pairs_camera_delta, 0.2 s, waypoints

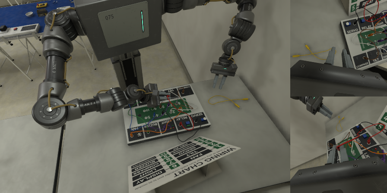R 118 0 779, 87 5 50, 13 94 -31, 11. L 394 -56 818, -8 88 47, -96 -20 20, 22. Base. Camera 831, -6 -57 -82

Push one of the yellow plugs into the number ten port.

R: position x=-61 y=+33 z=-11 rotation rx=-9.2 ry=-11.0 rz=-8.7 grip=-11 | L: position x=+45 y=+16 z=+8 rotation rx=+7.5 ry=-7.2 rz=-13.5 | base forward=+0 left=+0 turn_left=+0.0
